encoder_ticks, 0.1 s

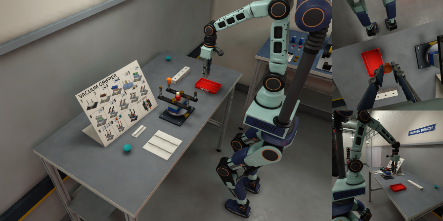R joints -5 6 -4 118 0 56 1, 410 6 1011, 0 -1 -100, 0 100 -1, 27. Torso joints 330. Base. Camera -103 1245 1857, 41 -63 -65, -84 -54 0
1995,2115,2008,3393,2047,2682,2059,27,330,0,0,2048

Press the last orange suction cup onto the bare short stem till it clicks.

1949,2092,2043,3381,2048,2720,2139,0,330,0,0,2048
